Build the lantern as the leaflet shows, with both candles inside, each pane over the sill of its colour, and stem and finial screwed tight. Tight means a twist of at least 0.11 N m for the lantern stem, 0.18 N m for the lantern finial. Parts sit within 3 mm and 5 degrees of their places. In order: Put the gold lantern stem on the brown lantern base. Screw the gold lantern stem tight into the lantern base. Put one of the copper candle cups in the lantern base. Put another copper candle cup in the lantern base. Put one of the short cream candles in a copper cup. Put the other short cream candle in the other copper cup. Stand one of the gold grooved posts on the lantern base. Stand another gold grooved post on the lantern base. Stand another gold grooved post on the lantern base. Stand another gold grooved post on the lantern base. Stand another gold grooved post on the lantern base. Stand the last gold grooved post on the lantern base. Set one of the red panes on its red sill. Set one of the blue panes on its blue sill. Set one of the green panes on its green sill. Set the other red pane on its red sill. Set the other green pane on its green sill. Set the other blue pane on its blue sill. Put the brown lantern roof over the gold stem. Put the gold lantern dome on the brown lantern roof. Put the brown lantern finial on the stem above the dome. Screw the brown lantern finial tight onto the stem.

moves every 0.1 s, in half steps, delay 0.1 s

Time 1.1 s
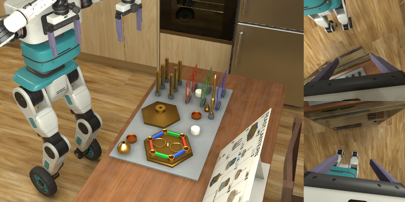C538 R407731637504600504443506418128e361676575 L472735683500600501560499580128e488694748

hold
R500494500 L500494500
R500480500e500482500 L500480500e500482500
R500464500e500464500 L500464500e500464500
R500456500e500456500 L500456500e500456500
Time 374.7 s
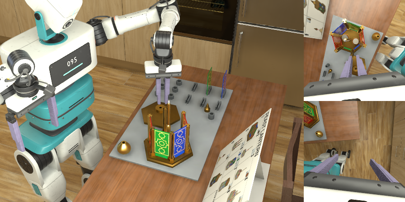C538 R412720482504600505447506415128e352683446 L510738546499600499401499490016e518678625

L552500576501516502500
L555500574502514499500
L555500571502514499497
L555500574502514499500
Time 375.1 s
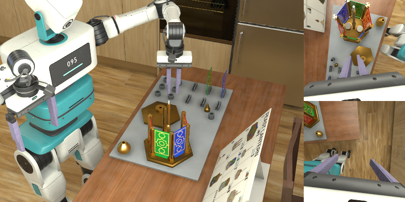C538 R412720482504600505447506415128e352683446 L520738563498600499400498501021e515682642

L553504575500514500500e479512554
L553506575500516500500
L555502574502516499500
L553500572502514499500
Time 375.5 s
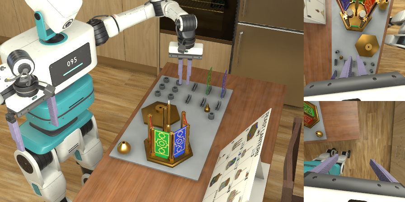C538 R412720482504600505447506415128e352683446 L532739580498600498401498513018e510686654

L555500571502514499500
L557500570502514499500
L558502572502514499500
L557502574502516499500
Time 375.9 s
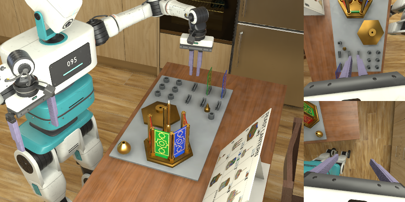C538 R412720482504600505447506415128e352683446 L544739596498600499403498524018e507689661

L555502574500514500500
L551502569500510500500
L546504563502506499500
L542506554
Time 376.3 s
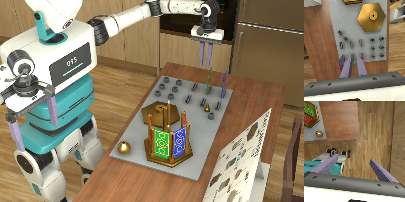C538 R412720482504600505447506415128e352683446 L555739613498600499406498533018e505691664

L532514541
L522526526
L513536513e496502505
L505538506
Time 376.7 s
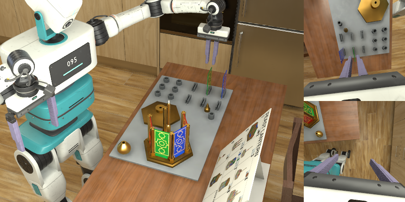C538 R412720482504600504447506415128e352683446 L563743622498600499406498534018e505692664

L501530502
L500518500
L500508500
hold
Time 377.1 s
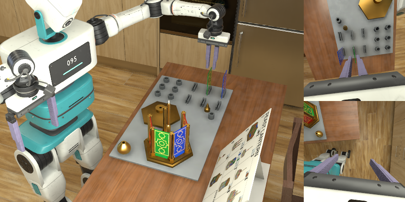C538 R412720482504600505447506415128e352682446 L563749623498600500406498534018e504693665

hold
hold
L499506498
L500512497
L502520499
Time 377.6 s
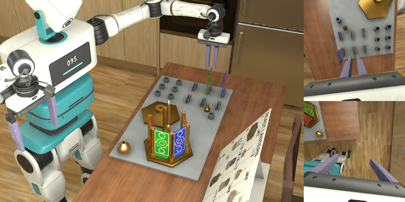C538 R412720482504600505447506415128e352682446 L563750623498600500406499534018e504693666

L500526500
L499528498
L497528500
L500522500
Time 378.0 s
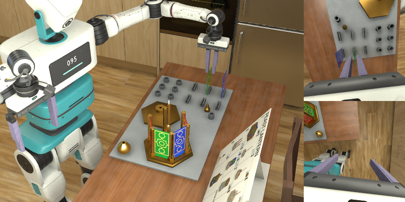C538 R412720482504600504447506415128e352682446 L563756623498600500406498534018e504694666

L500514500
L500506500
hold
hold
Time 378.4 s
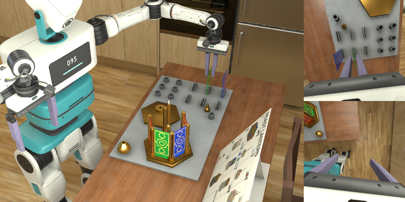C538 R412720482504600504447506415128e352682446 L563759623498600500406498534018e504695666

L500500500500500500494
hold
hold
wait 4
L500500500500500500496
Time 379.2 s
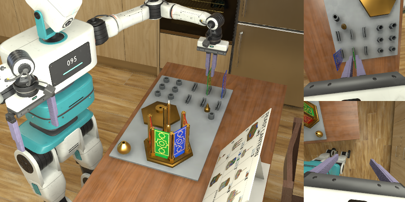C538 R412720482504600505447506415128e352682446 L563759623498600500406498534012e504695666

hold
L500500500500500500497
hold
hold
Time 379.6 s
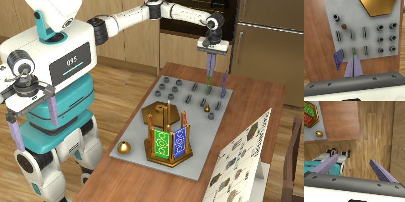C538 R412720482504600505447506415128e352682446 L563759623499600500406499534002e504695666

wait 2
L500490500
L500480500
L500462497
L500446497
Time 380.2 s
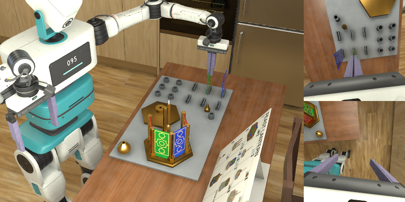C538 R412720482504600504447506415128e352682446 L563757623499600500406499534002e504694666

L500430497
L498418494
L491420482
L483432468e508474484
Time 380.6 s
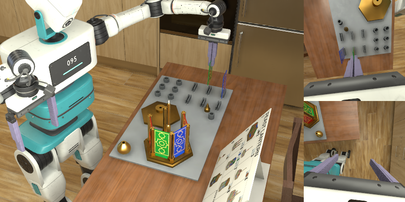C538 R412720482504600504447506415128e352682446 L563742622498600499406499534002e505692664

L476450456
L471464449500498500500
L469478450500486500500
L470486452498474501500
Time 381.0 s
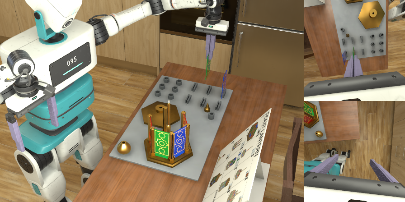C538 R412720482504600504447506415128e352682446 L558730613499600500406499533002e507687661

L472492454497468500500
L472492454497466500500
L470492452497466500500
L473492452498466501500
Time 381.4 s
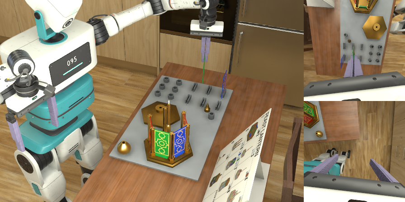C538 R412720482504600504447506415128e352682446 L553728602500600499401500511002e508686659

L475492454498464501500e505486484
L475490454497464500500
L472490454497466500500
L472492454497466500500
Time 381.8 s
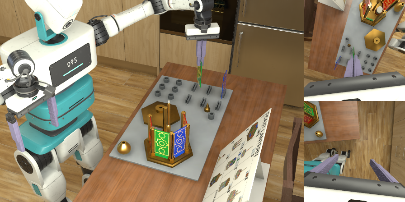C538 R412720482504600504447506415128e352683446 L548726591500600498401500484002e509684655

L472494454499464498500
L473490452499464498500
L473490452497466500500
L475490454498466501500
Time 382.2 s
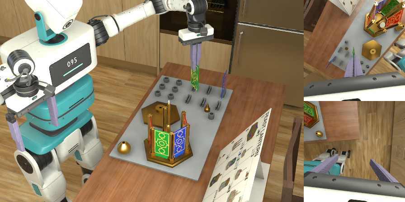C538 R412720482504600504447506415128e352683446 L543724580502600497409501458002e511681650

L474492457498466501500
L474492457497466500500
L473492455497466500500e505478474
L473490455499464498500
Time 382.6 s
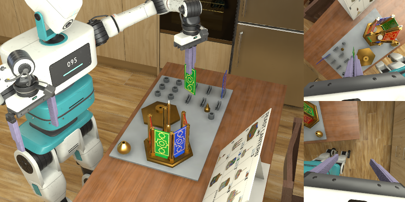C538 R412720482504600504447506415128e352683446 L539722571503600496421500439002e513678644

L475490454499464498500
L475490454497466500500
L475490454497466500500
L474492457497466500500
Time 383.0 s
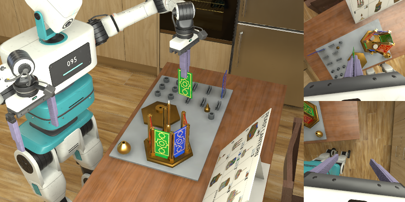C538 R412720482504600504447506415128e352683446 L534720560505600496443500418002e514674637

L473492455498470501500
L472492454500478500500
L472492451500488500500
L472492451
